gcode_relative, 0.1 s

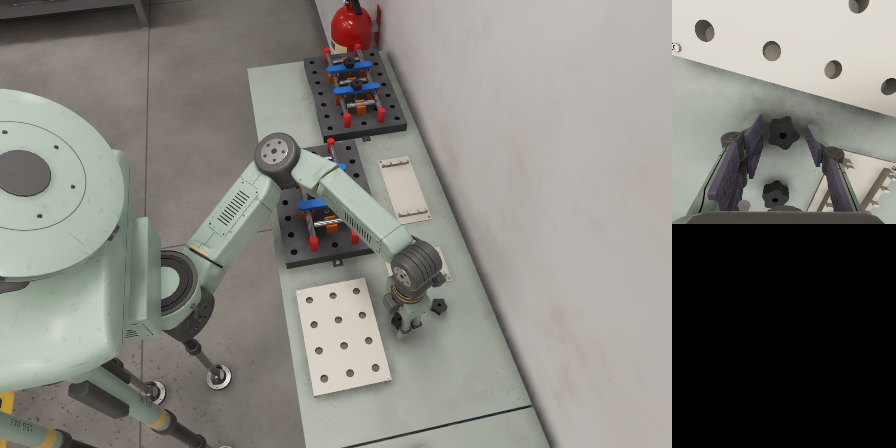R 679 -77 28, -1 0 -100, -26 97 0, 50. Base. Camera 462 -431 1006, 11 54 -84, 98 -20 0

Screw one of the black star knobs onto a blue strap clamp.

G91 G1 X0.0 Y0.0 Z-0.9
